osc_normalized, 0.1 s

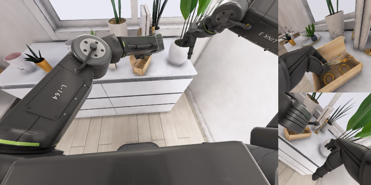R 510 -251 235, 0 0 -100, 100 0 0, 81, tips 13 -10 103, 18 89 104, 3 90 105, -11 90 102, -24 88 86. L 663 -63 102, 36 -14 -92, -52 -85 -7, 0, tips 13 -30 105, 14 -44 106, 5 -37 56, -8 -35 50, -18 -34 46. Camera 125 -7 483, 56 -4 -83, -7 -100 0

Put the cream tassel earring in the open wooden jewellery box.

[0.000, 0.000, 0.000, 0.000, 0.000, 0.000, -1.00, 0.000, 0.000, 0.000, 0.000, 0.000, 0.000, 0.000, 0.000, 0.000, 0.000, 0.000, 0.000, 0.000, 0.000, 0.000, 0.003, 0.000, -0.059, 0.000, 0.000, 0.000, 1.00, 0.000, 0.000, 0.000, 0.000, 0.000, 0.000, 0.000, 0.000, 0.000, 0.000, 0.000, 0.000, 0.000, 0.000, 0.000]
